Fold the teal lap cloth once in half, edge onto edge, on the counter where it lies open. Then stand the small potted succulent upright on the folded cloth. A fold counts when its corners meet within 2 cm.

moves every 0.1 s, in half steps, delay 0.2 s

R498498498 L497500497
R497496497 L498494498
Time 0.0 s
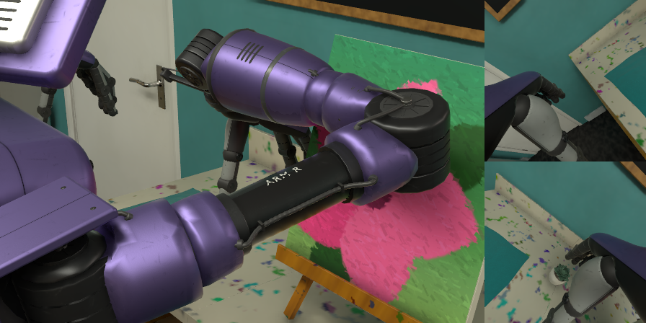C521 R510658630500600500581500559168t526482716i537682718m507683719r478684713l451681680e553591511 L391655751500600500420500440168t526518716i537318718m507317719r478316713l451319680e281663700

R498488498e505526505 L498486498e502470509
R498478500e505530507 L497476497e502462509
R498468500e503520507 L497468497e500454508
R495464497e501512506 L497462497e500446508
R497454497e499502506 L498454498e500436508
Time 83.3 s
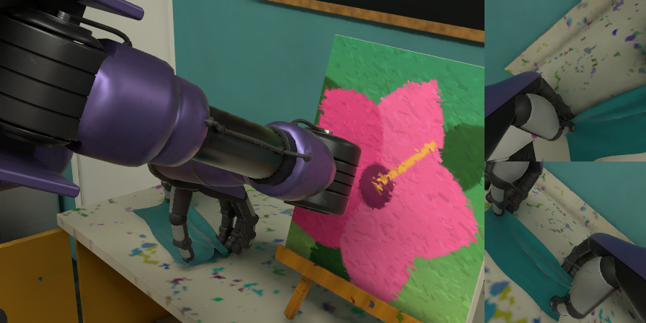C521 R479699646499600500581501559070t526532718i537628719m507629719r478630713l452633691e524610529 L458695712484598488420480443000t526432718i537409721m507413719r478412713l452409691e322642683

Rt500509499r500497500l500497500
Rt500503500i500497500m500497500r500497500l500497500
Rr500497500l500497500
Rt500498500r500497500l500497500
Ri500499500m500498500r500497500l500497500
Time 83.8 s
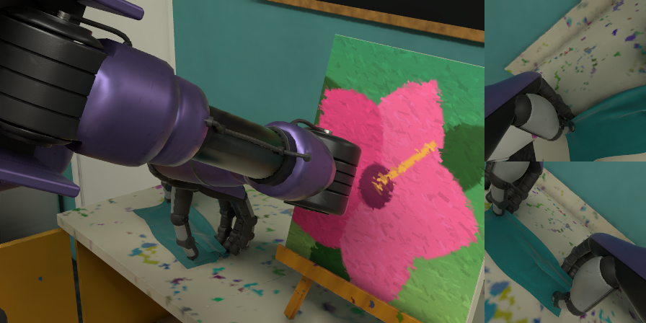C521 R479699646499600500581501559055t527544717i537624719m507624719r478622713l452626691e524610529 L458695712484598488420480443000t526432718i537409721m507413719r478412713l452409691e322642683

Rt500499500
Rt500499500
hold
Rt500498500
R500500500495500503500t500503500i500497500m500499500
R504492501492500510500t501515498i500491499m500496499
R507486504485500519500t502526494i499486497m500493498
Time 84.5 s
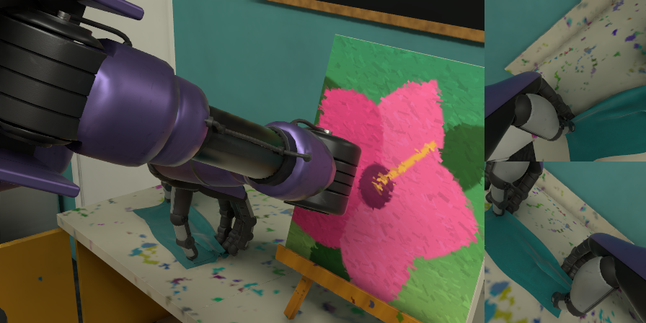C521 R479699646499600499581502558055t527542717i537624719m507622719r478619712l452623691e524609529 L458695712484598488420480443000t526432718i537409721m507413719r478412713l452409691e322642683

R514484509482500525500t502529493i499484497m500491498r500498500l500498500
R516484512482500525500t499490503i500504501m500501501r500499500
R514486511486500524500t498486505i501506502m500502502r500496500l500495500e500488510
R512490509490502518500t499498502i500500501m500499501r500495500l500495500e498490510
R511494507495502511500t501517496i500490499m500494499e496494507
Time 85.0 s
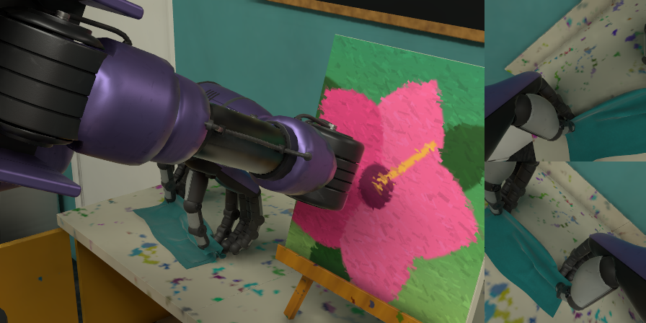C521 R481696648478596483578528556036t527554716i536616718m507617718r478617712l452620691e524606530 L458695712484598488420480443000t526432718i537409721m507413719r478412713l452409691e322642683

R505498503499500506500t499493501i500502501m500500501r500502500l500503500
R503498503t499485503
R502498500m500503501
hold
R498500498
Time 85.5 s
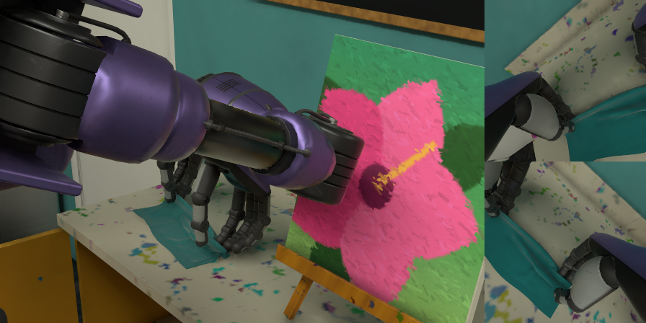C521 R483696649471594479576535555040t526549717i537616719m507616720r478616713l452620691e524605531 L458695712484598488420480443000t526432718i537409721m507413719r478412713l452409691e322642683

R498498498500500500500
hold
hold
hold
hold
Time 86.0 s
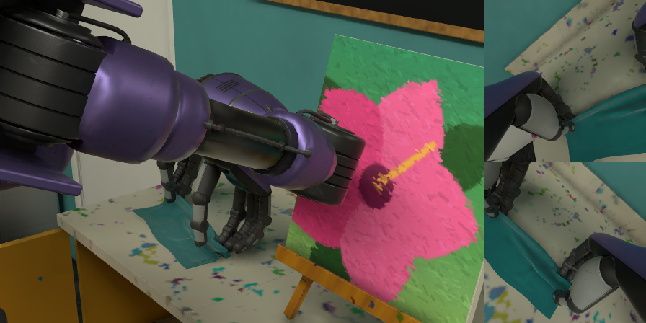C521 R483696649472594480576535555042t526548717i537616719m507616719r478617713l452620691e524605531 L458695712484598488420480443000t526432718i537409721m507413719r478412713l452409691e322642683

hold
R495490497506500491500t500504500i500496500m500495500r500496500l500495500
R491484494512500482500
R484484488518500475500t500504500i500495500r500496500
R481490485516500475500t500501500i500499500m500500499r500495500l500495500
R477500485515500477500t500505499i500498499m500499499r500495500l500495500 L498498498
R477510485513500478500t500501500i500499500m500499500r500501500l500500499e491508504
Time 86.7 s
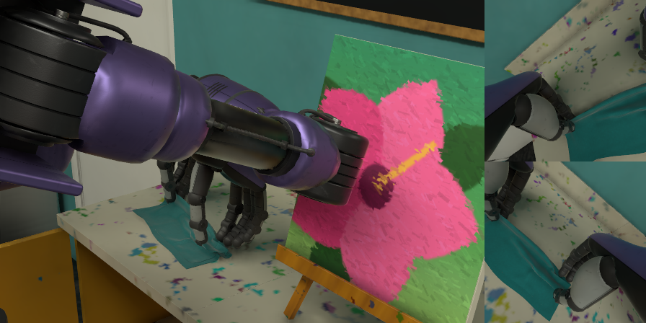C521 R482693648485598490580518557033t526553717i537612719m507611719r478612713l452616691e526606529 L457695712483598488420479443000t526432718i537409721m507413719r478412713l452409691e322642683

R481518485508500481500t500504499i500497500m500498500r500502500l500503500
R488520491505500487500t501508498i500495499m500497500
R493520494501498494500t500498500i500501500m500501500
R497516497500498498500t499496502i500502501
R498506498t499494502i500503501m500502501
